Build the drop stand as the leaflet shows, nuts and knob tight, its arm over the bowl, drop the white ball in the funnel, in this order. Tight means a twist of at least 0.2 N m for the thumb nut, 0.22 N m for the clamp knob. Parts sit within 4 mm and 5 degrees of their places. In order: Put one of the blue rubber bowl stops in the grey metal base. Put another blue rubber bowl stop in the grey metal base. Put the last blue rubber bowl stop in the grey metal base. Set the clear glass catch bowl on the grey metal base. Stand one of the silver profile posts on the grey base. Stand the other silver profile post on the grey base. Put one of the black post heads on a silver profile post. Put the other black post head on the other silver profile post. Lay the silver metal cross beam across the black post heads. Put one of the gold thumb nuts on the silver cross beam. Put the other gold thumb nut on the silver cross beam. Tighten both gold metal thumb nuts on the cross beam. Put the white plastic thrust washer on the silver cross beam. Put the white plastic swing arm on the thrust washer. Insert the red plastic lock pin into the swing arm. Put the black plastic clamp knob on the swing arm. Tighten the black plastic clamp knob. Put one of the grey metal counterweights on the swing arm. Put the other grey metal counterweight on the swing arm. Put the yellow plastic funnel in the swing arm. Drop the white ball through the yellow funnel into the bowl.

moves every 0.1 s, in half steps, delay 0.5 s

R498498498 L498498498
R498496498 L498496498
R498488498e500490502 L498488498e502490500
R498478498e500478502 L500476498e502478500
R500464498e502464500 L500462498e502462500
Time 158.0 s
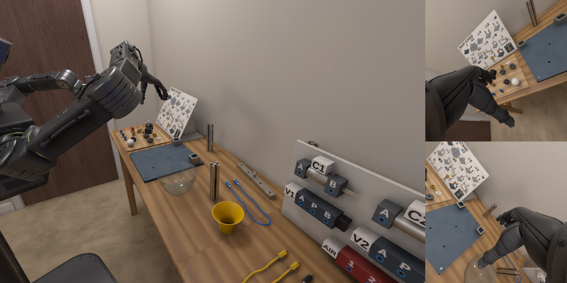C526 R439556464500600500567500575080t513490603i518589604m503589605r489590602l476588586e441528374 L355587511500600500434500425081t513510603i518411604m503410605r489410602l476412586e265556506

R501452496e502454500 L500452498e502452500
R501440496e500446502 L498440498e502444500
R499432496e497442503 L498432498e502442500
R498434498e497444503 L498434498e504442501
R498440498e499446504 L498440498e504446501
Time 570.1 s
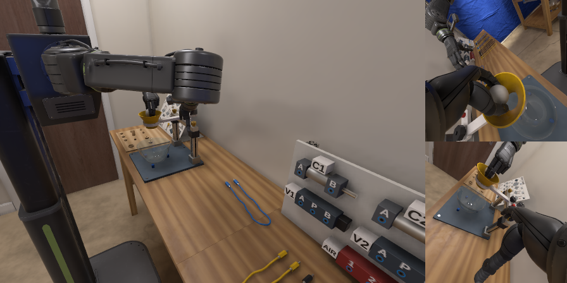C526 R473577447500600500470500596080t513472592i518606593m503607594r489607591l475601574e491516354 L427579491500600500447500585039t513488604i520437605m506437606r491464547l481465543e350524542

Lr500501503l501502505
Lr501502504
Lr501501503l501501502
L498498500l500500501
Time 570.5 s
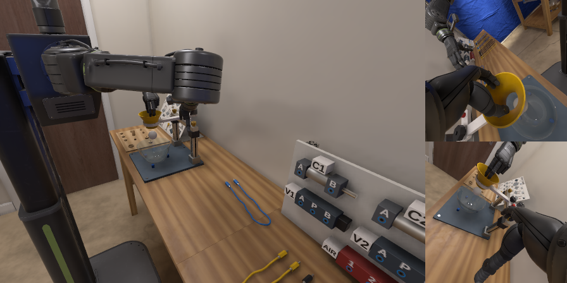C526 R473577447500600500470500596080t513472592i518606593m503607594r489607591l475601574e491516354 L427579491500600500447500585049t513492604i520432605m506431606r491464547l481465543e350524542

L498490500r500500502l500500501
L498480502
L494456509500498500500r499499502l501501501
L489436522500496500500
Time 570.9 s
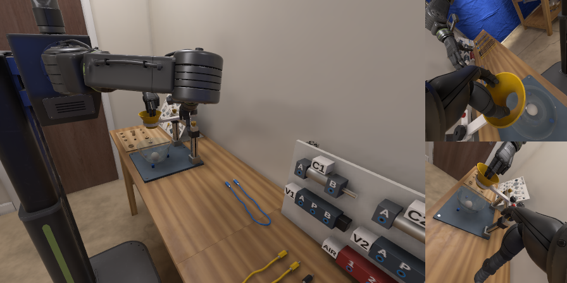C526 R473577447500600500470500596080t513472592i518606593m503607594r489607591l475601574e491516354 L427579491500600500447500585054t513494604i520428605m506428606r491466551l482467548e350524542

L480430547500492500500
L470438571500490500500
L463474596500488502500
L459510612500486502500
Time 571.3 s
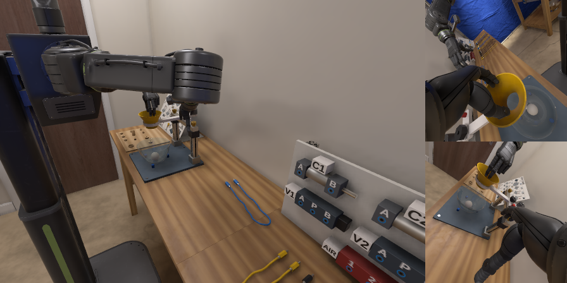C526 R473577447500600500470500596080t513472592i518606593m503607594r489607591l475601574e491516354 L426577491500600500447500585054t513494604i520427605m506428606r492467554l482467549e349523542

L457542624500486502500
L456558627500486500500
L454564627502486500500
L453566623502486500500
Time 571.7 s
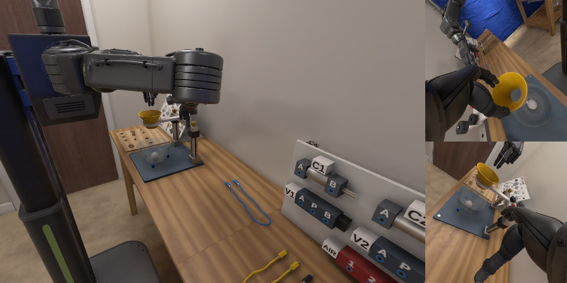C526 R473577447500600500470500596080t513472592i518606593m503607594r489607591l475601574e491516354 L423567499500600500443500582054t513494604i520427605m506428606r491466556l482468550e343520541

L451566622502486500500
L453566623502486500500
L455564623502486500500
L458562616504488501500
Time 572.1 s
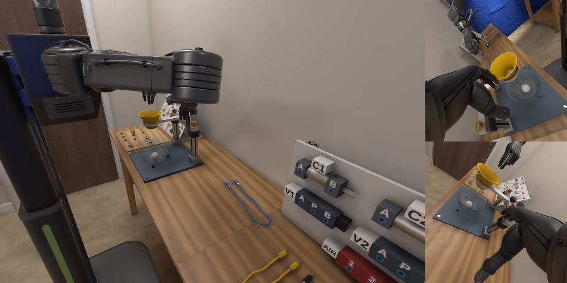C526 R473577447500600500470500596080t513472592i518606593m503607594r489607591l475601574e491516354 L418572517500600499438501578054t513494604i520427605m506428606r491466556l482468550e332519538

L465552595504490501500
L475540568504492501500
L485524540
hold
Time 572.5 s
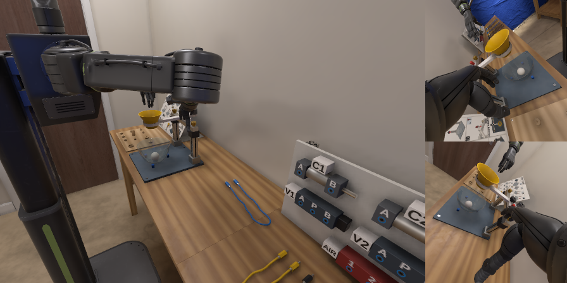C526 R473577447500600500470500596080t513472592i518606593m503607594r489607591l475601574e491516354 L410582537500600499432501573054t513494604i520427605m506428606r491466556l482468550e328520536

hold
hold
hold
hold
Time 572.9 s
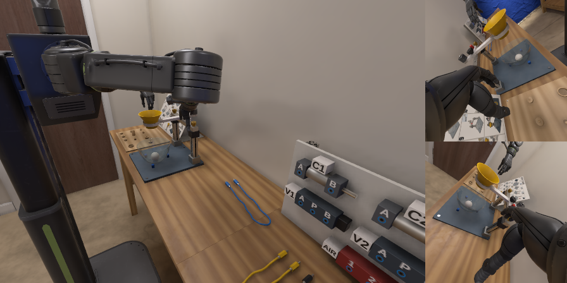C526 R473577447500600500470500596080t513472592i518606593m503607594r489607591l475601574e491516354 L404592555500600499427501568054t513494604i520427605m506428606r491466556l482468550e330522537

hold
R498498498 L499498496
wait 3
L500498498
hold
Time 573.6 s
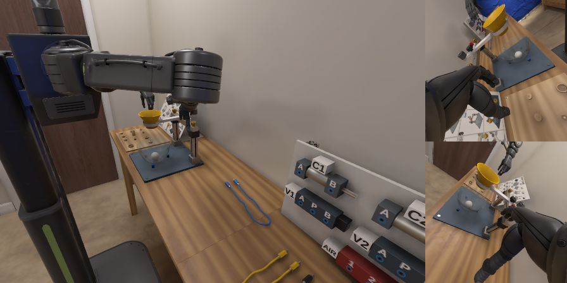C526 R473577447500600500470500596080t513472592i518606593m503607594r489607591l475601574e491516354 L404593557500600500427500568054t513494604i520427605m506428606r491466556l482468550e331522537

hold
hold
hold
hold
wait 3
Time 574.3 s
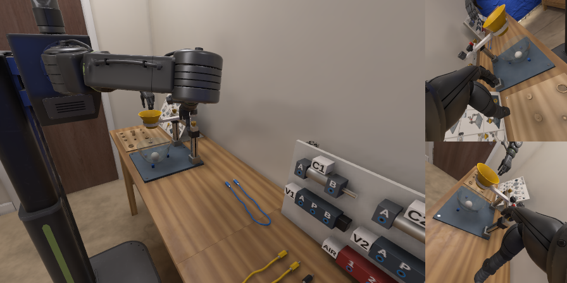C526 R473577447500600500470500596080t513472592i518606593m503607594r489607591l475601574e491516354 L404593557500600500427500568054t513494604i520427605m506428606r491466556l482468550e331522537

hold
hold
hold
hold
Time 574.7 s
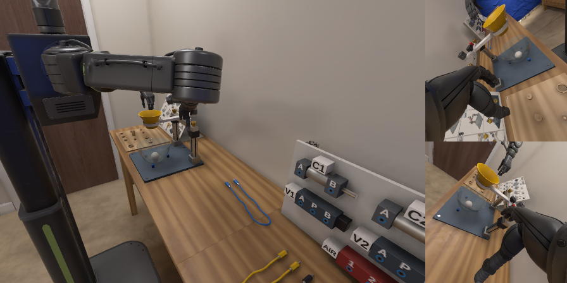C526 R473577447500600500470500596080t513472592i518606593m503607594r489607591l475601574e491516354 L404593557500600500427500568054t513494604i520427605m506428606r491466556l482468550e331522537

hold
hold
hold
hold
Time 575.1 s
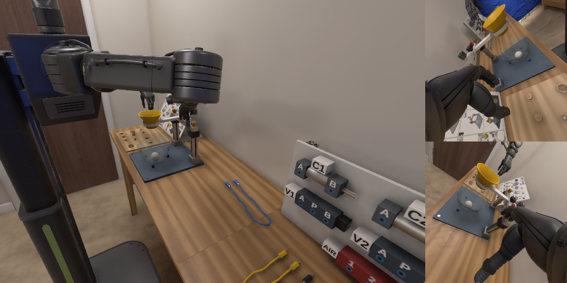C526 R473577447500600500470500596080t513472592i518606593m503607594r489607591l475601574e491516354 L404593557500600500427500568054t513494604i520427605m506428606r491466556l482468550e331522537

done
